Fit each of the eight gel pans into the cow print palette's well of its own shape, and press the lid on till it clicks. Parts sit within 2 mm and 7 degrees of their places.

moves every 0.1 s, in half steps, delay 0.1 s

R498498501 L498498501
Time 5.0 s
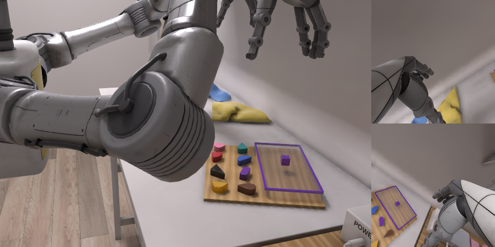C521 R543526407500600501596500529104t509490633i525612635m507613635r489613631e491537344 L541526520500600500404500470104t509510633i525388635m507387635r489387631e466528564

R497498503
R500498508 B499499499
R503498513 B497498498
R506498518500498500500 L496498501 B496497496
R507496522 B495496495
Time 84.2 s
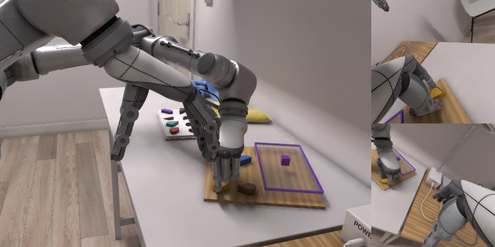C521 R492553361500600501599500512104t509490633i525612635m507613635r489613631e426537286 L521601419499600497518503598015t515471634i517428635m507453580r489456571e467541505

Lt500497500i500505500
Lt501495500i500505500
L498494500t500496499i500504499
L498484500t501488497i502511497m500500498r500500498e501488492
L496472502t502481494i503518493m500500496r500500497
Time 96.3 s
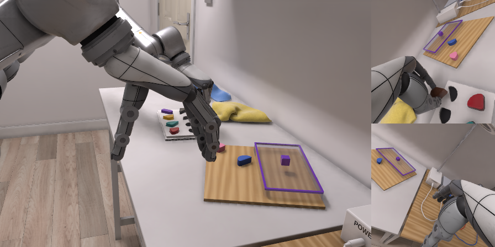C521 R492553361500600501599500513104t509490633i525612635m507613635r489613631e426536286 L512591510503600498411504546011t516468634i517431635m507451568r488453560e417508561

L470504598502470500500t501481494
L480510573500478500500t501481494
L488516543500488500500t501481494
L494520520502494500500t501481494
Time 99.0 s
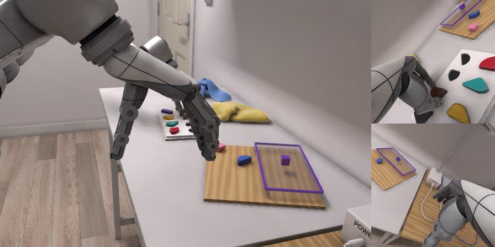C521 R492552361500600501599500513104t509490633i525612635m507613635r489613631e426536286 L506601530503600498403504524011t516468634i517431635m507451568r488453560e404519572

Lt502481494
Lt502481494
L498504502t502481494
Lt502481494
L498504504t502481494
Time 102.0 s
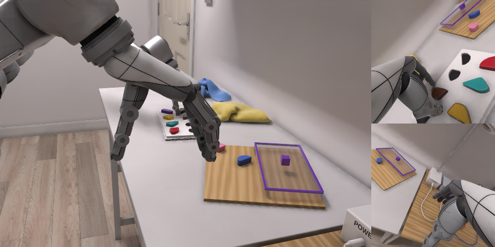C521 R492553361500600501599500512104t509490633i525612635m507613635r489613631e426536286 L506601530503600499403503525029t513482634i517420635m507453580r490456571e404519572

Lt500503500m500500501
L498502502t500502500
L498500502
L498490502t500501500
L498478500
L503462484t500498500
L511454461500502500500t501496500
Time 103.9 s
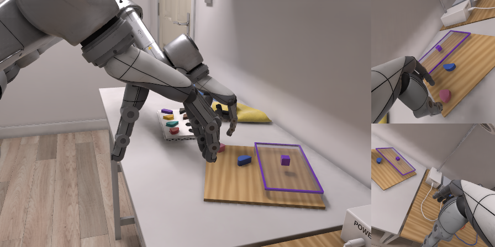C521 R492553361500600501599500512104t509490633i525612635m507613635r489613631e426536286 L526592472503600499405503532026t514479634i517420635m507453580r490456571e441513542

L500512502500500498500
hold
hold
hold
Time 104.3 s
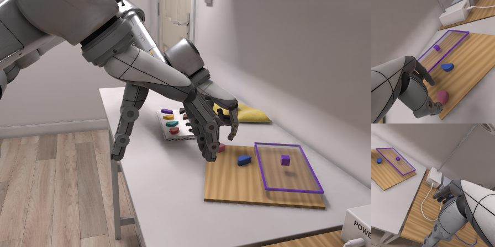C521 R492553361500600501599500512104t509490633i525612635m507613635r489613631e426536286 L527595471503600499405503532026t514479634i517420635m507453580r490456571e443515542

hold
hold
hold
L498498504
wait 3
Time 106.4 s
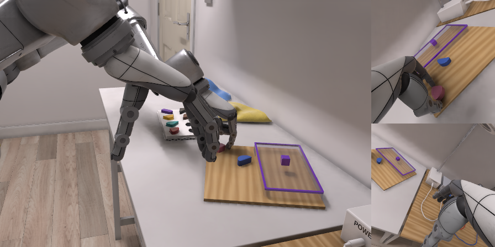C521 R492553361500600501599500512104t509490633i525612635m507613635r489613631e426536286 L527602472503600499405503532020t514475634i516425635m507453580r490456571e444519543

Li500505500
Lt501496500i500501500
Lt500494499i501507498m500500499
Lt501487497i502514496m500500497r500500497
Lt502481495i503521494m500500496
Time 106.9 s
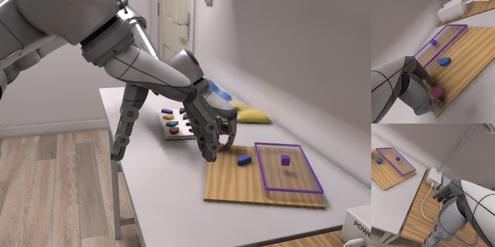C521 R492553361500600501599500512104t509490633i525612635m507613635r489613631e426536286 L527602472503600499405503532016t515473634i516427636m507453580r490456571e444519543

L498494502t501481494i502519494r500500497
L496482502t502480494i503520494m500500497r500500497
L496470504500502500500t502480494m500500497r500500497
L495462508t501480495m500500497r500500497
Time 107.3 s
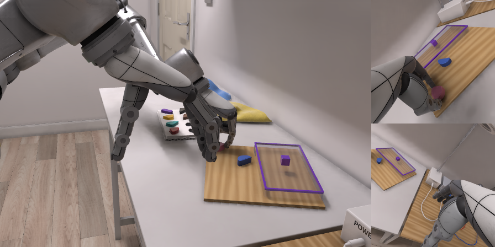C521 R492553361500600501599500512104t509490633i525612635m507613635r489613631e426536286 L527600472503600499405503532015t515472634i516429635m507453576r490456567e444518543

L488462525500506500500t501480495m500500497r500499497
L476464552500516500500t502480495m500500497r500499497e457470531
L461476583500524500500t502480495m500500497r500499497e438472547
L451486608500532500500t502480494m500500497
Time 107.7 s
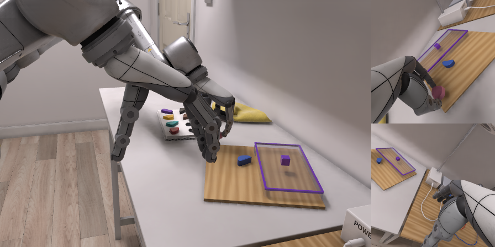C521 R492553361500600501599500513104t509490633i525612635m507613635r489613631e426536286 L525593477503600499408503538015t515472634i517429635m507453572r490455563e438513546

L444498620500534502500t502480494m500499497r499499498
L444500622500534502500t502480494
L449502608500532500500t502480495r500499499
L460506591500530500500t502481495m500499499
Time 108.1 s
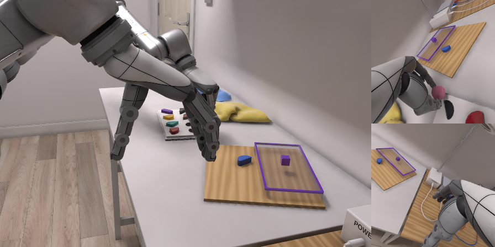C521 R492553361500600501599500512104t509490633i525612635m507613635r489613631e426536286 L515592500503600498419504558015t515472634i517429635m507452569r489454561e421511559

L472512566500522502500t502481495
L485516539500512504500t502480494r500499500
L492518519500506502500t502480494
L498518506t502480494
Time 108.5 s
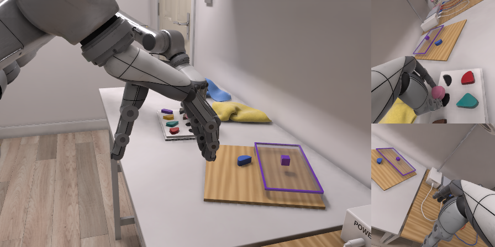C521 R492553361500600501599500512104t509490633i525612635m507613635r489613631e426536286 L509594514503600497429504570015t515472634i517429635m507451568r489454560e413518568

L498514502t502480495e510500495
L498506500t502480495e508496495
Lt502480495
Lt503480494
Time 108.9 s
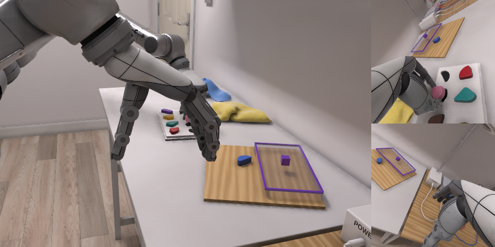C521 R492553361500600501599500513104t509490633i525612635m507613635r489613631e426536286 L509597515503600497430504571015t515472634i517429635m507451568r489453560e414519568

Lt503480494
hold
hold
L498498498
hold
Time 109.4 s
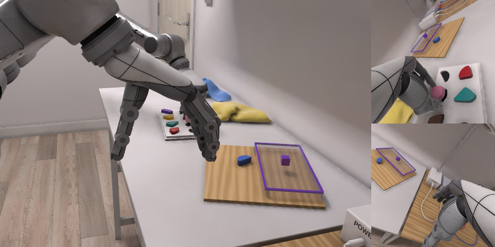C521 R492553361500600501599500512104t509490633i525612635m507613635r489613631e426536286 L508597515503600497430504571015t515472634i517429635m507451568r489453560e414519568

hold
hold
L500504500500498500500
L502512498
L502514498
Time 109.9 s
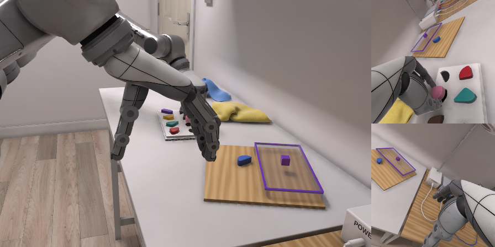C521 R492553361500600501599500512104t509490633i525612635m507613635r489613631e426536286 L509598515502600497429504570015t515472634i517429635m507451568r489453560e414519568

L500512500
L498510500
L498508500
L498504500
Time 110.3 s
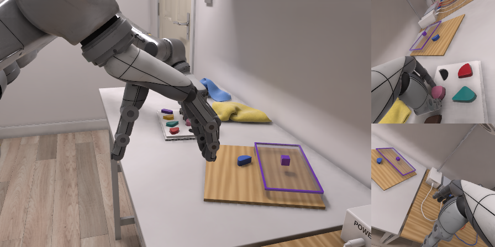C521 R492553361500600501599500512104t509490633i525612635m507613635r489613631e426536286 L509601515502600497429504570015t515472634i517429635m507451568r489453560e415520567

hold
hold
L498500500
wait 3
L498498500
hold
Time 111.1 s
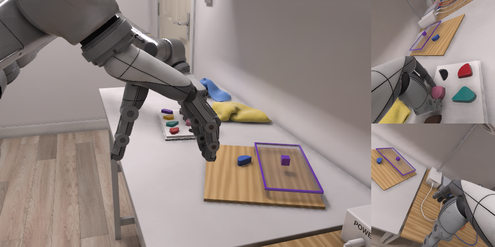C521 R492553361500600501599500512104t509490633i525612635m507613635r489613631e426536286 L509601515503600497429504570015t515472634i517429635m507451568r489453560e415520567

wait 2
L498500500t503486496i501514496
L498502500t501496499i500504499
L498504500t500501500i500499500
L498504500500500502500
Lt500501500i501499500
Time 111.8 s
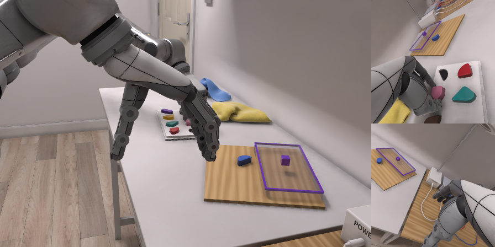C521 R492553361500600501599500512104t509490633i525612635m507613635r489613631e426536286 L509601515503600497429504570017t515473634i517428635m507451568r489453560e415520567

Lt500501500
Lt499503500i500497500
Lt499506500i499494500m500501504r500502503
Lt499507500i499495500m500502507r500501505
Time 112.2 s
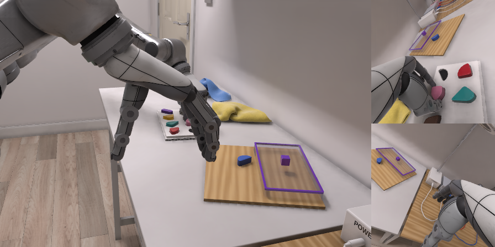C521 R492553361500600501599500512104t509490633i525612635m507613635r489613631e426536286 L509601515502600497429503570019t515474634i518426635m507451568r489453560e416520567

Lt499507501m499501509r500501506
Lt499506501m499501508r500501506
Lr500501505
Lt499505501m500500502r500502504
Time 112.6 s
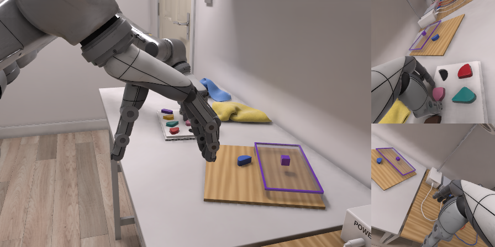C521 R492553361500600501599500512104t509490633i525612635m507613635r489613631e426536286 L509601514502600497429503570024t514477634i517421635m507453577r489455567e416520567

L498502502m500499502
hold
L496500502r500500501
L496498502i499500500
L498488502
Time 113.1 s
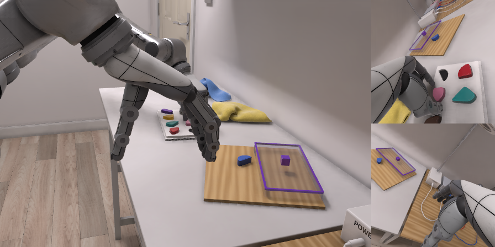C521 R492553361500600501599500512104t509490633i525612635m507613635r489613631e426536286 L509601514501600497429503570027t514480634i517421635m506453580r489457571e416520567

L500474496t500501500
L507462483t501497500
L517458461500504500500
L534466431500506498500t501496500e551482462
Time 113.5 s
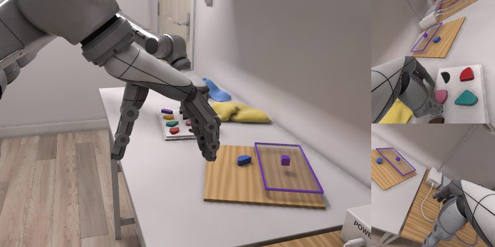C521 R492552361500600501599500512104t509490633i525612635m507613635r489613631e426536286 L510597513502600497429503570028t513481635i516421636m506453580r489457571e415519567

L546478405500508500500e573484446
L553486388500510500500e586490435
L556492380500510498500e588498427
L558494380500510498500e589502421
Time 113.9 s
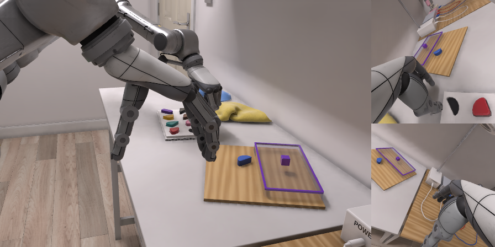C521 R492553361500600501599500512104t509490633i525612635m507613635r489613631e426536286 L519591496501600497433503574025t514478635i516421636m506453580r489457571e428515557

L560492383500510498500e585510417
L560494387500510498500e581518414
L555500390500510498500e573524414
L546500403498508498500e561526421
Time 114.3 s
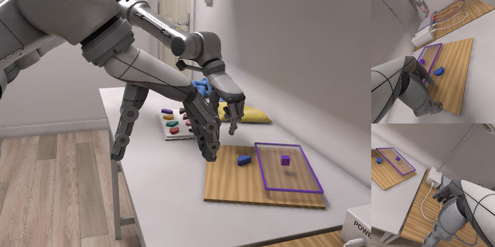C521 R492553361500600501599500512104t509490633i525612635m507613635r489613631e426536286 L531590471501600497439502579025t514478635i516421636m506453580r489457571e445517540

L537500423498506498500e548524434
L524502448498504496500
L514508471500502496500
L505514490500502498500
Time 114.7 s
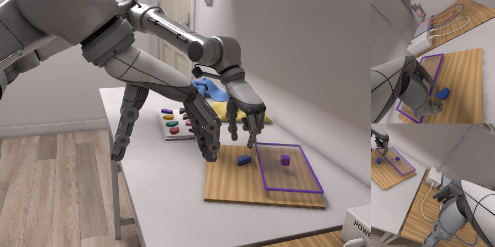C521 R492553361500600501599500512104t509490633i525612635m507613635r489613631e426536286 L539591454501600497443503582025t514478635i516421636m506453580r489457571e455520526

L500516498
L498510502
hold
hold
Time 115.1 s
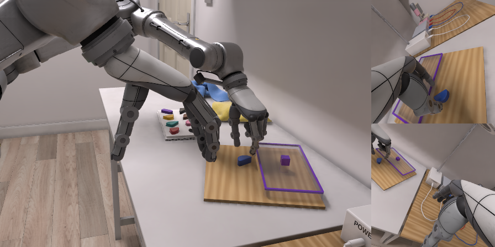C521 R492553361500600501599500512104t509490633i525612635m507613635r489613631e426536286 L540594452501600497444503583025t514478635i516421636m506453580r489457571e457523525

hold
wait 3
L498498504
hold
hold
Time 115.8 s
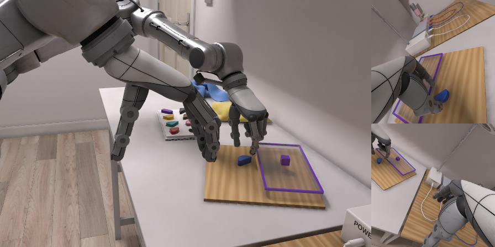C521 R492553361500600501599500512104t509490633i525612635m507613635r489613631e426536286 L540594452502600497444503583025t514478635i516421636m506453580r489457571e457523525

hold
L498502500t500497500i500503500
L498506500i500502500
L498514500t501492499i501507499m500500499r500500499
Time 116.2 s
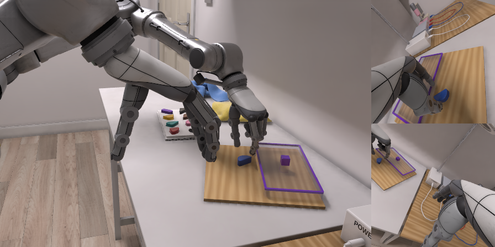C521 R492553361500600501599500512104t509490633i525612635m507613635r489613631e426536286 L540595452502600497444503583023t514476635i516422636m506453580r489457571e457523525

L498518500t500498500i500502500m500501500r500501500
L496522500t500497499i500503499m500501500r500501500
L496524502t501491498i501509498m500500498r500500498
L496520502t500501500i500501500m500499500r500499500
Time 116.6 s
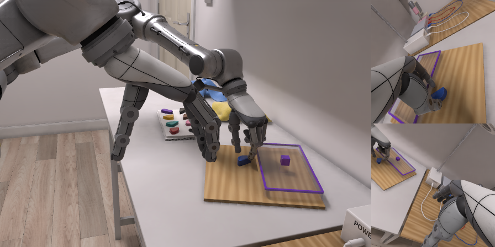C521 R492553361500600501599500512104t509490633i525612635m507613635r489613631e426536286 L540599452502600497444503583016t515472634i517425635m507454580r489457571e457525525

L498514502
hold
Lm500500501
hold
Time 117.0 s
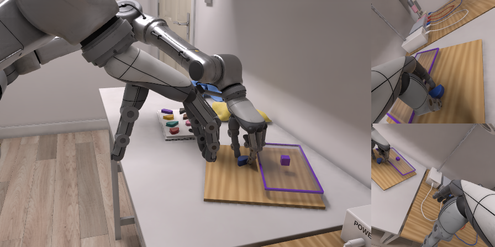C521 R492553361500600501599500512104t509490633i525612635m507613635r489613631e426536286 L540602452502600497444503583018t515473634i517426635m507453580r489456571e458526525

hold
Lt501496500i500502500
Lt501494500i500504500
hold
Lt501496500i500504500
Lt501496500i500504500
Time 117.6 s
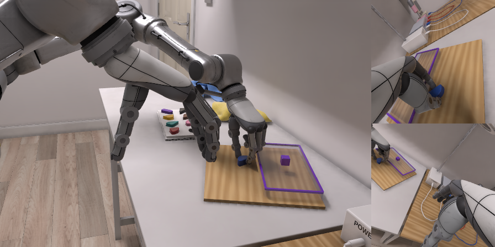C521 R492553361500600501599500512104t509490633i525612635m507613635r489613631e426536286 L540602452502600497444503583011t516468634i517429635m507453580r489456571e458526525

Lt501496500i500504500
Lt500501500i499500500
Lt500493498i500507498m500500499r500500499
Lt501486495i502514495m500500496r500500497
Lt502480493i503519493
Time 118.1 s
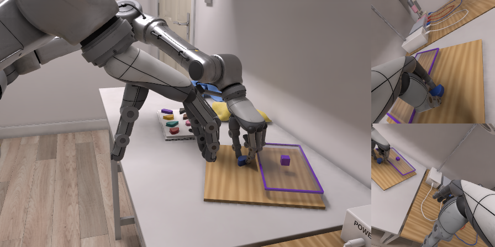C521 R492553361500600501599500512104t509490633i525612635m507613635r489613631e426536286 L540601452502600497444503583007t516466634i516432635m507453580r489456571e458526525

L496492502t501481494m500500497r500500497
L496482502t501481494i503518494m500500497r500500497e499490494
L496470504500498500500t501482494m500500497r500500497
L496462504500496500500t501481494m500500497r500500497
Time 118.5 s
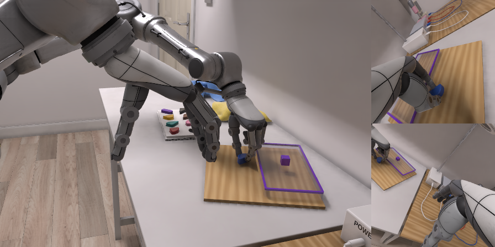C521 R492553361500600501599500512104t509490633i525612635m507613635r489613631e426536286 L540599452502600497444503582006t516465634i517433635m507453575r489456567e457525525

L491462513500488500500t501482494m500500497r500499497
L482468529500472500500t501482494m500500497r500499497
L472476542500458500500t501482494m500500497r500499497
L468484548500452498500t501482494m500500497e457388466
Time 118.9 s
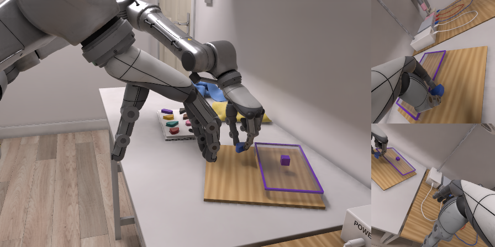C521 R492553361500600501599500513104t509490633i525612635m507613635r489613631e426536286 L538593456502600497432503574006t516465634i517433635m507453571r489455563e454517526

L468490548500450498500t501482494m500499497r500499498e458378430
L470494542500456500500t501482494e465412439
L471500534500464502500t501482494r500499499
L473504532500468502500t501482494
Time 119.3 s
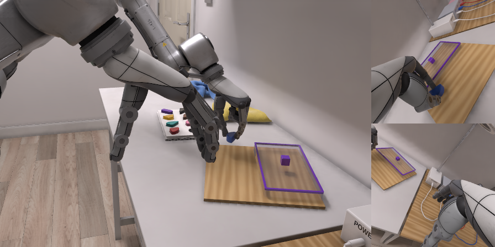C521 R492553360500600501599500512104t509490633i525612635m507613635r489613631e426536286 L532591465503600499412503548006t516465634i517433635m507452568r489454561e444494516

L477502536498468500500t501482494e490536573
L470498542498458500500t501482494e487544581
L461498553500444500500t501482494
L457498559500436500500t501482494
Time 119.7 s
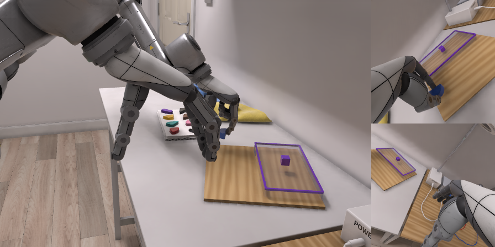C521 R492553361500600501599500513104t509490633i525612635m507613635r489613631e426536286 L527591473503600499402503522006t516465634i517433635m507452568r489454560e441500531

L459498561500434500500t501482494
L459498561500434500500t501482494
L459498563502434502500t501482494e493504513
L461500563502436502500t501482494e495504508
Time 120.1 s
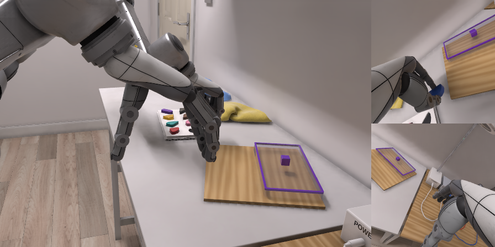C521 R492553361500600501599500513104t509490633i525612635m507613635r489613631e426536286 L519591486505600499403504475006t516465634i517433635m507452568r489454560e436501538

L461504561502438502500t501482494e498496496
L466506549502448502500t501482494e503492488
L471508540502458502500t501482494e507494489
L480514526502470502500t501482494
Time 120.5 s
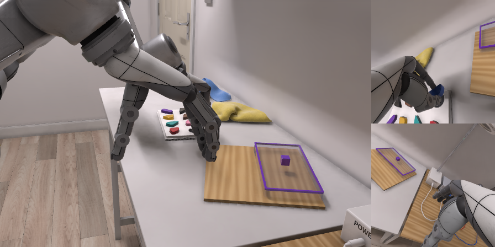C521 R492553361500600501599500512104t509490633i525612635m507613635r489613631e426536286 L512592498504600501421504438006t516465634i517433635m507452568r489454560e435500540

L489518515502482502500t501482494
L495520508t501482494
L498518504t501482494
L498512502t501482494
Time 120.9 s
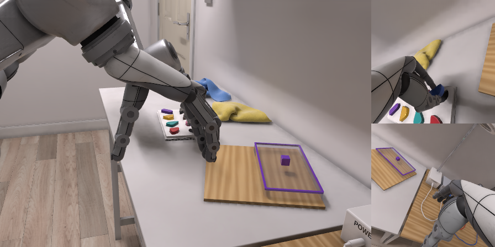C521 R492553361500600501599500512104t509490633i525612635m507613635r489613631e426536286 L510596501503600502429504430006t516465634i517433635m507452568r489454560e436501539

L498504502t500482494
Lt500482494
Lt500482494
Lt500482494
L498504500500502500500t500482494
L498512498502504500500t500482494
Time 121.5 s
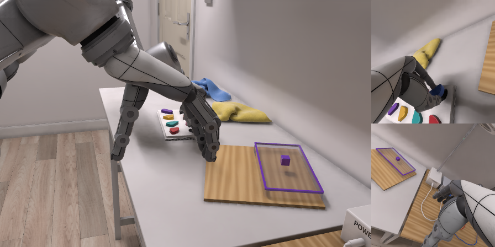C521 R492553361500600501599500512104t509490633i525612635m507613635r489613631e426536286 L510597501503600502429504430006t516465634i517433635m507452568r489454560e437502539

L498516500t500482494
L498516500500502500500t500482494
L498514500t500482494
L496512500t500482494
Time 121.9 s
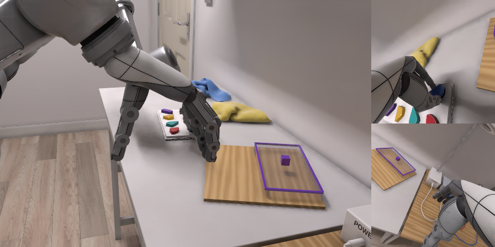C521 R492553361500600501599500512104t509490633i525612635m507613635r489613631e426536286 L510600500503600503427504432006t516465634i517433635m507452568r489454560e438504539

L496508502t500482494
L498506502t500482494
Lt500482494
Lt500482494
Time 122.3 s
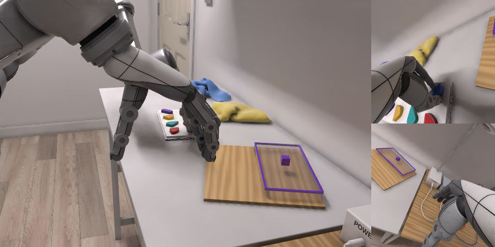C521 R492553361500600501599500512104t509490633i525612635m507613635r489613631e426536286 L510601500503600503427504432006t516464634i517432635m507452568r489454560e439504539

Lt500482494
Lt500482494
L496506504t500482494
L494506503t500482494
Lt500482494
Lt499483494i503519493
Lt499483494
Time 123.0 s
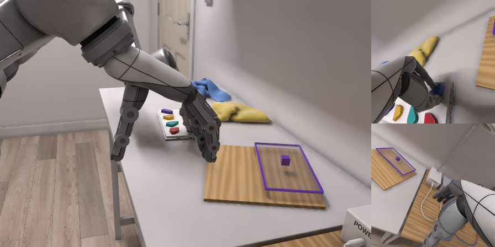C521 R492553361500600501599500512104t509490633i525612635m507613635r489613631e426536286 L510601500503600502427504432006t516464634i517432635m507452568r489454560e438504540

Lt499483494
Lt499483494
L498498502500500500500t499483494
Lt499483494
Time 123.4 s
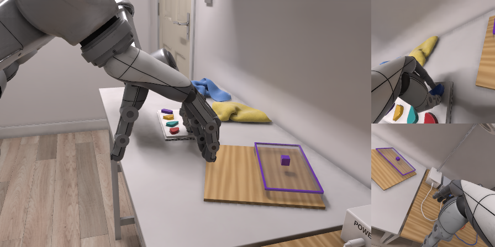C521 R492553361500600501599500512104t509490633i525612635m507613635r489613631e426536286 L510601500503600502427504432006t516464633i517432635m507452568r489454560e438505540

Lt499483494
Lt499482494
Lt499482494
L498500502t499487496i502513496
L496502502t500496499i501504499
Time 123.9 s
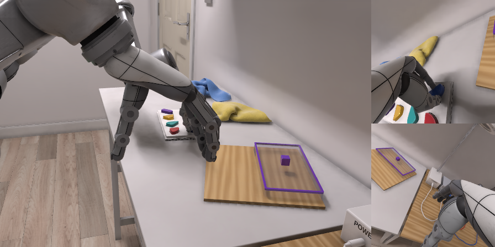C521 R492553361500600501599500512104t509490633i525612635m507613635r489613631e426536286 L510601500503600502427504432006t516465634i517433635m507452568r489454560e438504540

L494504503t500501500i500499500
hold
Lt500502500
Lt500502500i500501499
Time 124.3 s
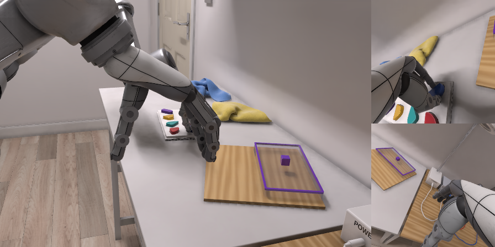C521 R492553361500600501599500512104t509490633i525612635m507613635r489613631e426536286 L510601500503600502427504432008t516464633i517429635m507452568r489454560e438505540

Lt499505500i500498499
Lt499507501i500497500
Lt499508501i500497500
Lt499508501i500499500
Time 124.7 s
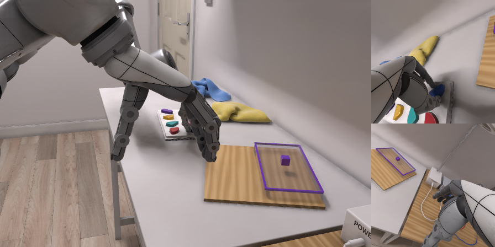C521 R492553361500600501599500512104t509490633i525612635m507613635r489613631e426536286 L510601501503600502427504432010t516466633i517427635m507452568r489454560e438505540

Lt499508501i500501500
Lt499507501
Lt499507501
Lt499506502
L498502500t499506502
L496500500
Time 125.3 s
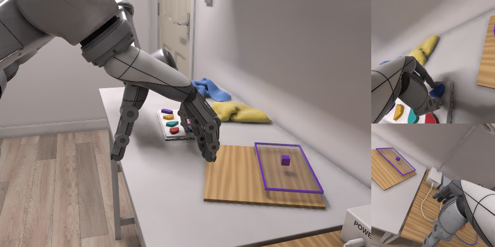C521 R492553361500600501599500512104t509490633i525612635m507613635r489613631e426536286 L510601501503600502427504432014t515470633i517428635m507452568r489454560e438505540

L496498500
L496488498
L495478494
L485480483500500500500t500499500i500499500m500501504r500501503
